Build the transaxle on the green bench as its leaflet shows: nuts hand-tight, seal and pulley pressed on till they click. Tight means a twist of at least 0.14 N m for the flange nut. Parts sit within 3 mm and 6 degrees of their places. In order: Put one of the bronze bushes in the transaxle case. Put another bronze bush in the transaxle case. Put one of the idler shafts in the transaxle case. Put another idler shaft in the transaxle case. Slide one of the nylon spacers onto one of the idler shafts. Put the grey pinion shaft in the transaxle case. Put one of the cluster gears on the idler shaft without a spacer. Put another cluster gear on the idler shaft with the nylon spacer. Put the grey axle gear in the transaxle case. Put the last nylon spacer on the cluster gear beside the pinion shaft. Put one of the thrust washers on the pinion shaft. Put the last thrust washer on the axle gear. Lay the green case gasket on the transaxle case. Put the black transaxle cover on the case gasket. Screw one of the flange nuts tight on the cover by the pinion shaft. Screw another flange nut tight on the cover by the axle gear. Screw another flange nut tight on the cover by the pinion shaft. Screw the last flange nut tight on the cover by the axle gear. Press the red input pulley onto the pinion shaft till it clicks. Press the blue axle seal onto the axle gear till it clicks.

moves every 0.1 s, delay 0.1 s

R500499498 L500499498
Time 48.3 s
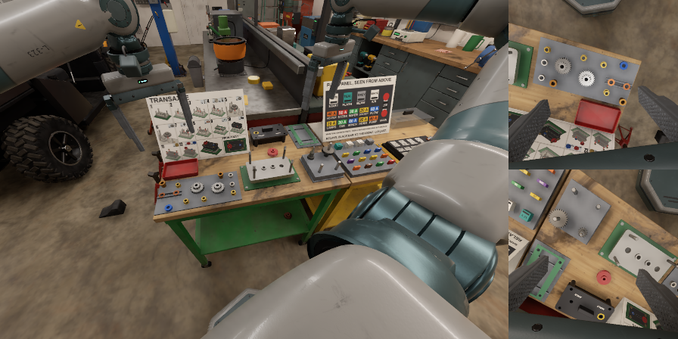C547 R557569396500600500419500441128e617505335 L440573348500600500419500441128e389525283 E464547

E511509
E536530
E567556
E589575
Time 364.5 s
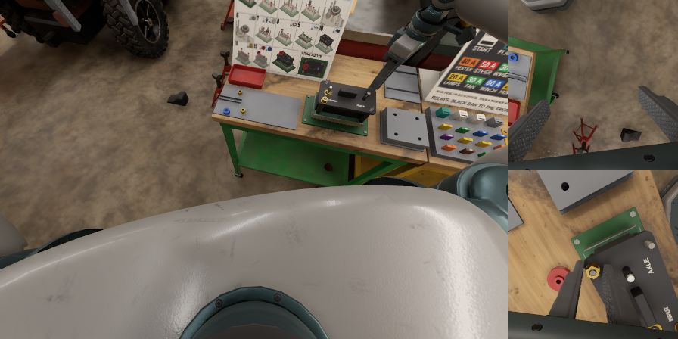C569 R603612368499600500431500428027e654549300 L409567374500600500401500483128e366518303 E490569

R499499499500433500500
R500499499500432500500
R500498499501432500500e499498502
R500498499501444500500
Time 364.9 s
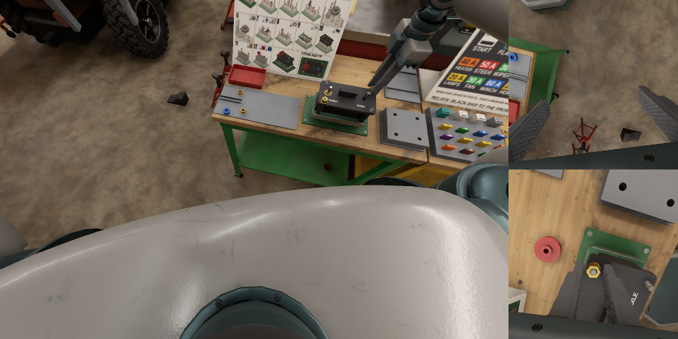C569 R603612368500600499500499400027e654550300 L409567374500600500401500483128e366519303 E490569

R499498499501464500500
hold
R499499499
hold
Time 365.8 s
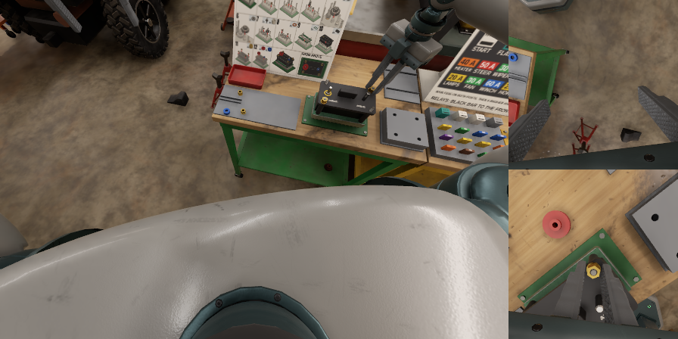C569 R603613368500600500548500412016e654549300 L409567374500600500401500483128e366519303 E490569

hold
hold
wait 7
R499501499500502500500
R500501499500515500500
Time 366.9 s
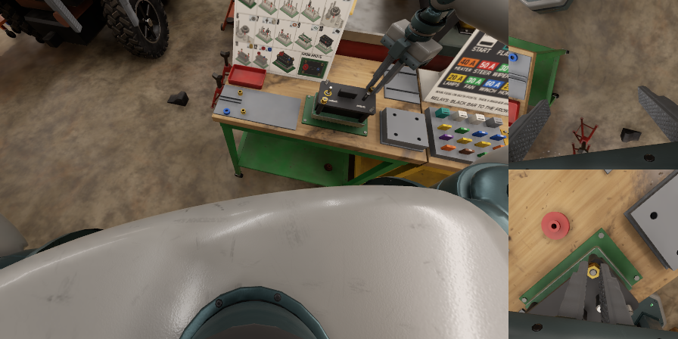C569 R603613368500600500545500411016e654550300 L409567374500600500401500483128e366519303 E490569

R500501499500529500500
R500501499500540500500
R499501499500545500500
R499501499500546500500
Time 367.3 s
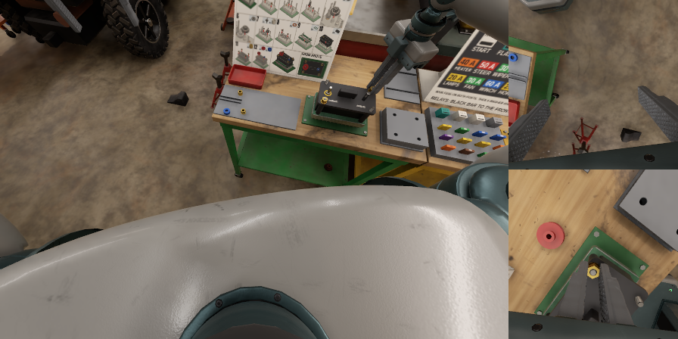C569 R603613368500600500510500401016e654550300 L409567374500600500401500483128e366519303 E490569

R499501499500547500500
R499501499500547500500
R499501499500547500500
R499502499500547500500e499499503
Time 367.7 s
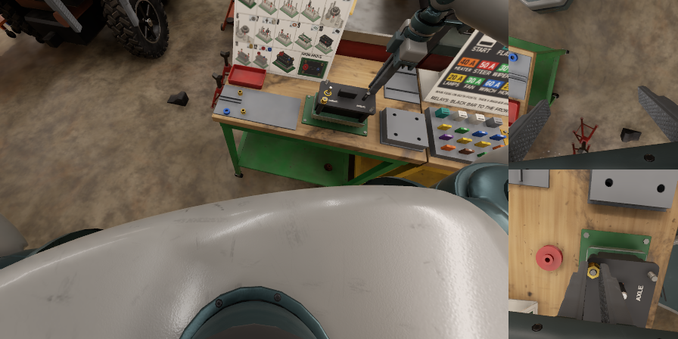C569 R603613368500600500465500406016e654550300 L409567374500600500401500483128e366519303 E490569

R499502499500547500500
R499502499500547500500
R499501499500544500500
R499501499500532500500
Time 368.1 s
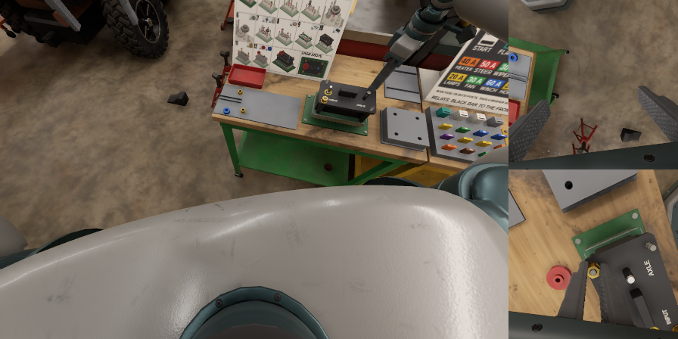C569 R603612368500600500423500436016e654549300 L409566374500600500401500483128e366518303 E490569

R499501499500518500500
hold
hold
hold
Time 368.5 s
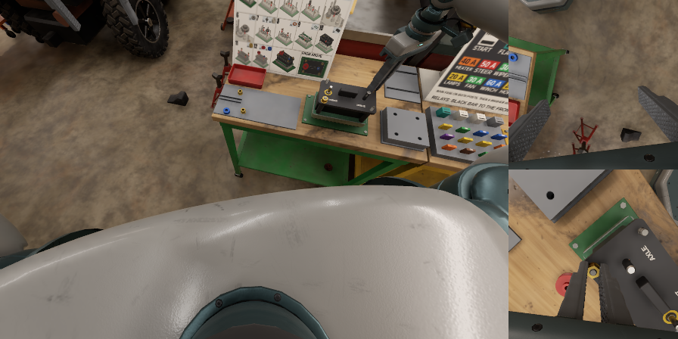C569 R603612368500600500411500454016e654549300 L409566374500600500401500483128e366518303 E490569

hold
R499501499500508500500
R499501499500515500500
R499501499500520500500
R499501499500522500500
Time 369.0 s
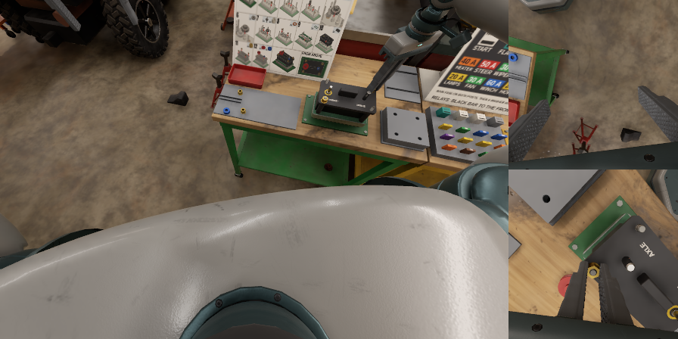C569 R603612368500600500406500466016e654549300 L409566374500600500401500483128e366518303 E490569

R499501499500522500500
R499501499500522500500
R499501499500516500500
hold
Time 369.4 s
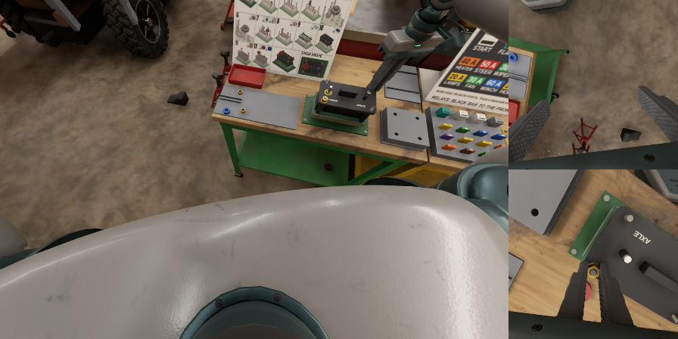C569 R603612368500600500401500486016e654550300 L409566374500600500401500483128e366518303 E490569

hold
hold
hold
R499501499500507500500
R499501499500514500500
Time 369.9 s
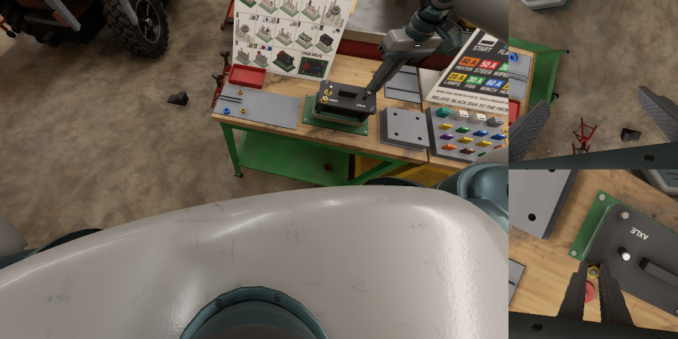C569 R603612368500600500400500491016e654550300 L409566374500600500401500483128e366518303 E490569

R500501499500520500500
R500501499500522500500
R500501499500523500500
R500501499500522500500
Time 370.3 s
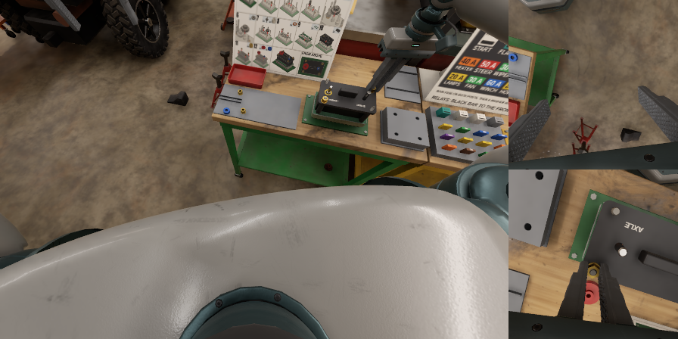C569 R603612368500600500401500512016e654550300 L409566374500600500401500483128e366518303 E490569

R500501499500516500500
hold
hold
hold
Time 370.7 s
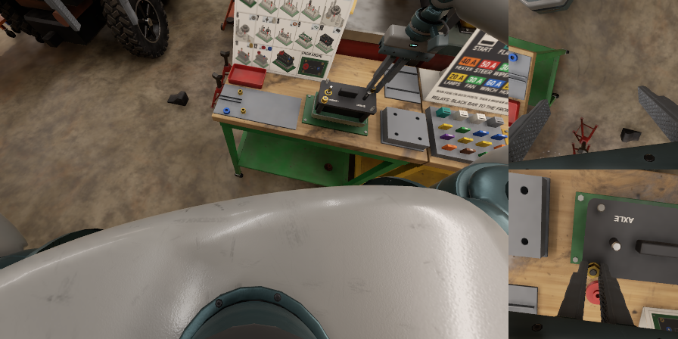C569 R603612368500600500404500528016e654550300 L409566374500600500401500483128e366518303 E490569

hold
R500501499500508500500e500497501
R500501499500515500500
R500501499500520500500
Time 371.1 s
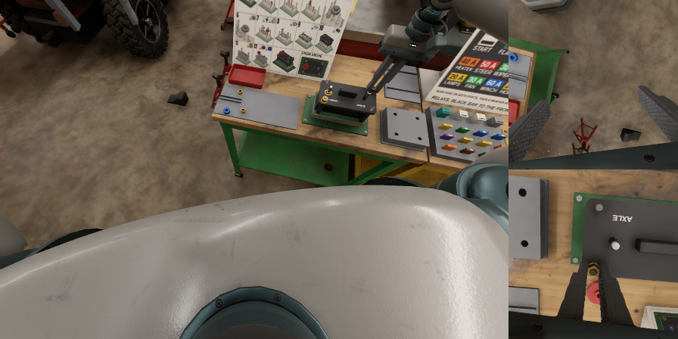C569 R603612368500600500405500532016e654550300 L409567374500600500401500483128e366518303 E490569

R500501499500522500500
R500501499500523500500
R500501499500522500500
R500501499500516500500
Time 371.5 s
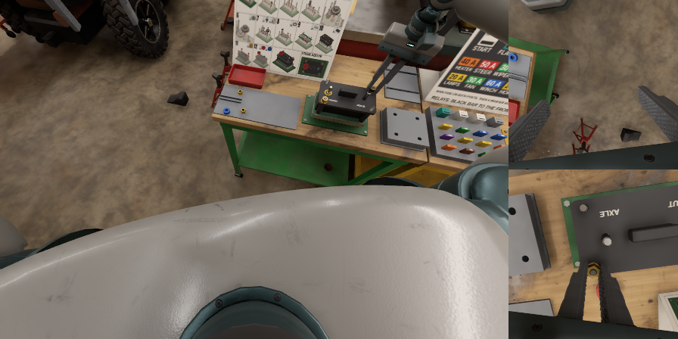C569 R603612368500600500417500556016e654549300 L409567374500600500401500483128e366518303 E490569

hold
R500501499500504500500
hold
hold
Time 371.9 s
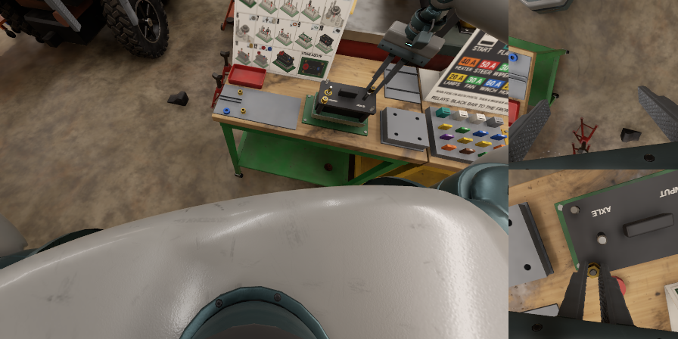C569 R603612368500600500422500562016e654549300 L409567374500600500401500483128e366518303 E490569

hold
R500501499500508500500
R500501499500515500500
R500501499500521500500
R500501499500523500500
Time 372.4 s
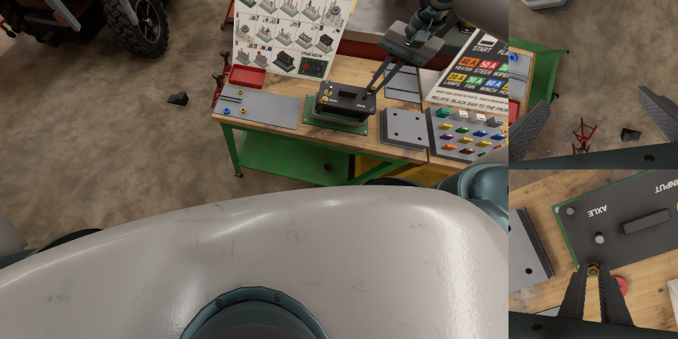C569 R603612368500600500428500569016e654549300 L409567374500600500401500483128e366518303 E490569

R500501499500524500500
R500501499500523500500
R500501499500517500500
hold
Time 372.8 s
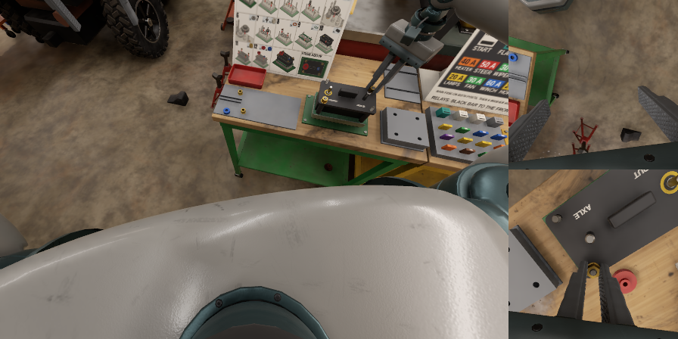C569 R603612368500600500446500584017e654550300 L409567374500600500401500483128e366518303 E490569

hold
hold
hold
R500500499500502500515
R500499499
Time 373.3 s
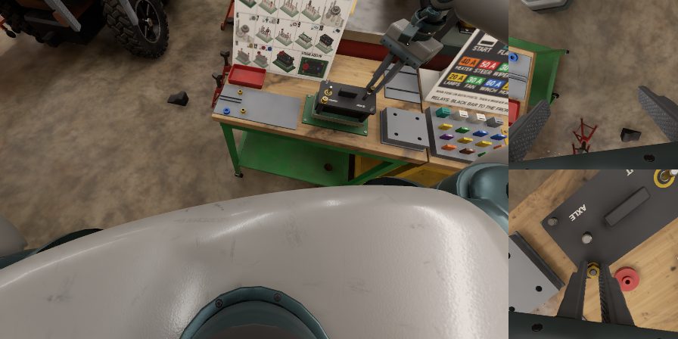C569 R603612368500600500450500587017e654550300 L409567374500600500401500483128e366518303 E490569

hold
R499495499
R499486499501500500500
R498476499
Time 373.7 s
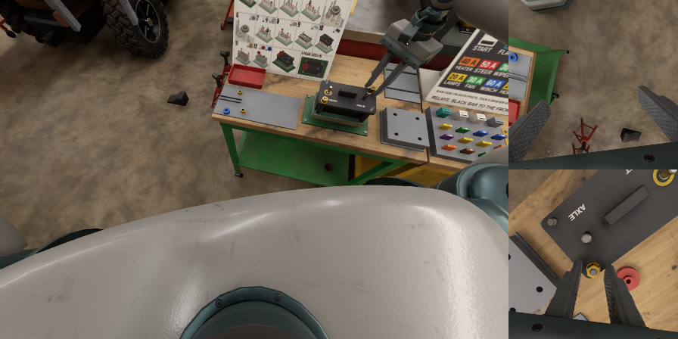C569 R603612368500600499452501588032e654550300 L409567374500600500401500483128e366518303 E490569

R497468499
R497467499
R498475498
hold
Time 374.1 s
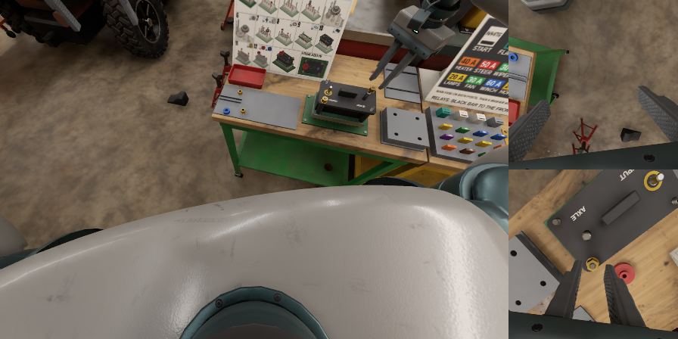C569 R603604368500600500452500587032e654548300 L409567374500600500401500483128e366518303 E490569

hold
R499498499
hold
hold
hold
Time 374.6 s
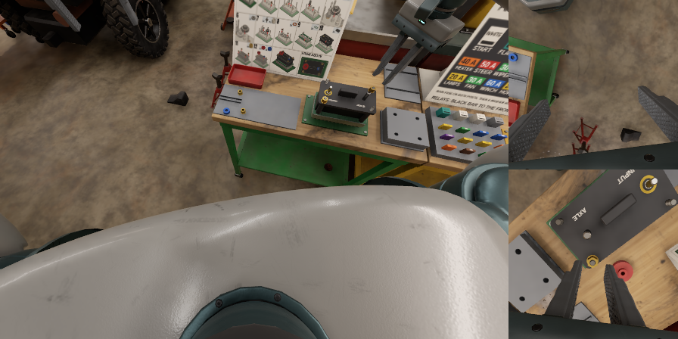C569 R603601368500600500452500587032e654547301 L409567374500600500401500483128e366518303 E490569

R488498499500492500500
R477498499500484500500
R468498498500477500500e488499521
R464498497500475500500
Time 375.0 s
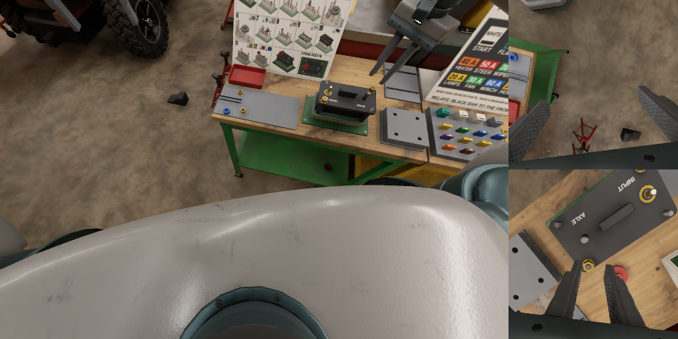C569 R599600368500600500443500582032e653548303 L409567374500600500401500483128e366518303 E490569

R464498496500475500500
R463499496500475500500
R465500497500475500500
R465500498500475500500
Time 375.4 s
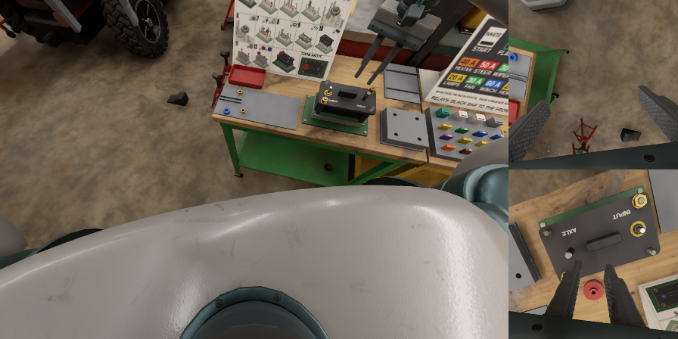C569 R587601368500600500422500563032e649548309 L409567374500600500401500483128e366519303 E490569

R466499498500475500500
R466499497500474500500
R466499496500474500500
R466499496500474500500
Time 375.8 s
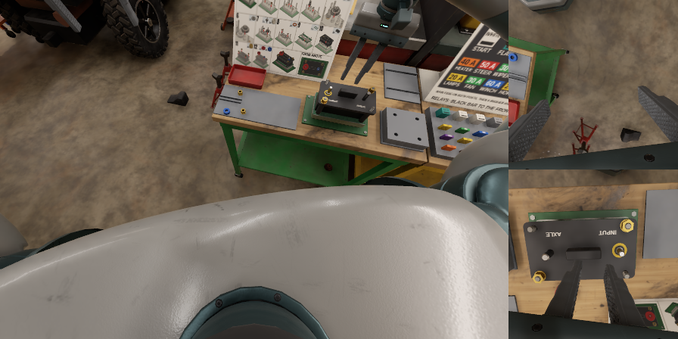C569 R576601367500600500408500538032e644549316 L409567374500600500401500483128e366519303 E490569

R466499496500475500500
R465499497500475500500e480500523
R465499497500475500500
R465498496500475500500
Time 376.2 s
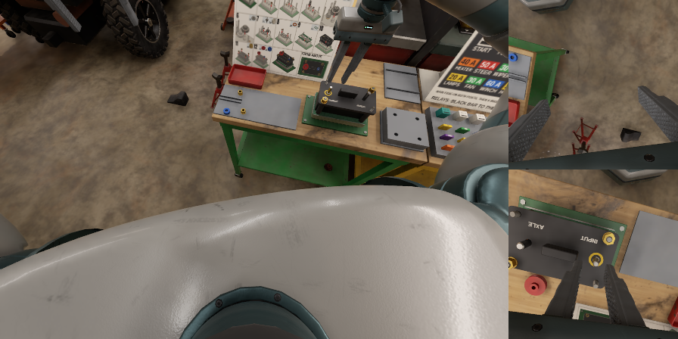C569 R564600366501600500400500507032e636549325 L409567373500600500401500483128e366518303 E490569

R465499496500475501500
R465500496500475501500
R466500496500475501500
R466499496500475500500
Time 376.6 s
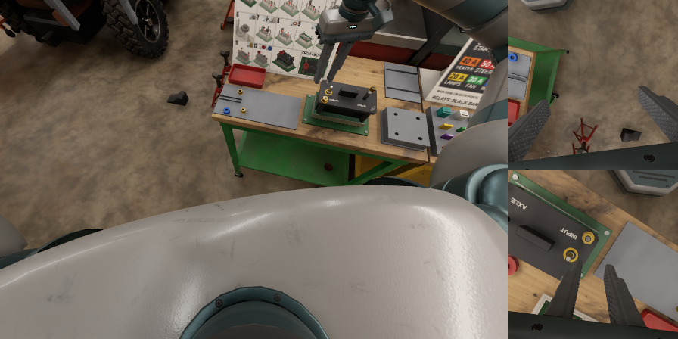C569 R554600365500600500402500482032e631549330 L409566373500600500401500483128e366518303 E490569

R465499497500475500500
R465499498500475500500
R465503498500475500500
R464506499500475500500
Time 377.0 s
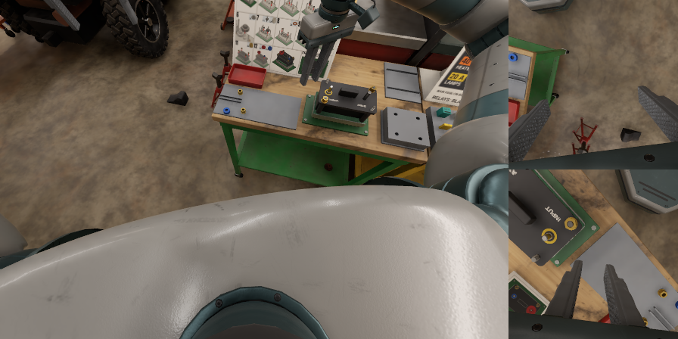C569 R543600365500600500411500455032e623549337 L409566373500600500401500483128e366518302 E490569

R463509498500476500500
R462510499500476500500
R462510499500476500500
R463510499501476501500e468504516
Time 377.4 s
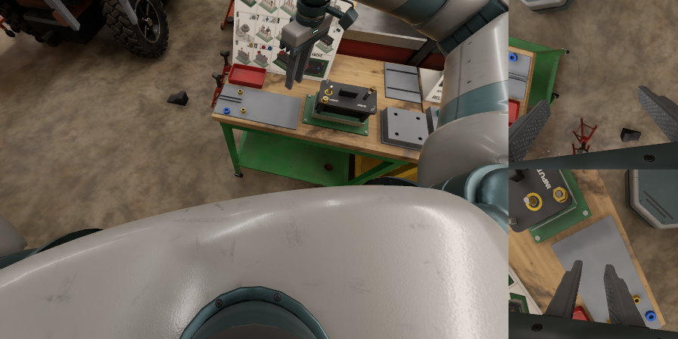C569 R531603365500600500427500432032e613551343 L409566373500600500401500483128e366518302 E490569

R463510498501476501500
R463510498500476501500
R463511498500476500500
R463511500500476500500
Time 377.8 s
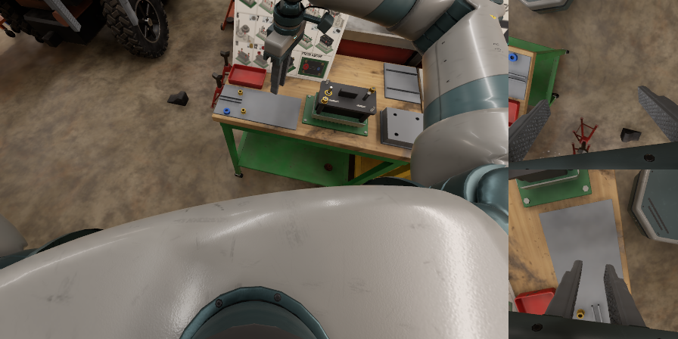C569 R519607365500600500448500415032e602553349 L409567373500600500401500483128e366518302 E490569

R463511500501476500500
R463511500501476501500
R463510500501476501500
R462510499500476501500
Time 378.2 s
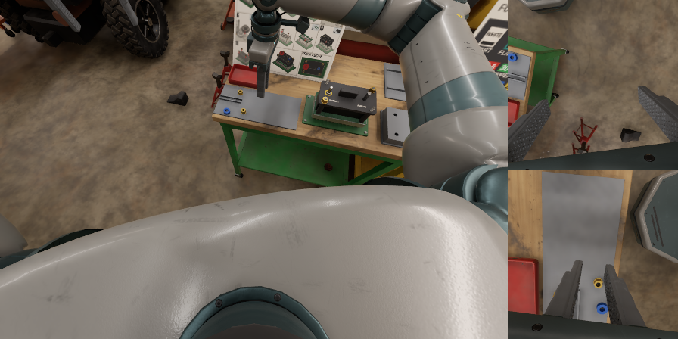C569 R507611365500600500473500404032e591555353 L409567373500600500401500483128e366518302 E490569

R462510499500476500500
R465511499500477500500
R474515500501480500500
R484520500501484501500
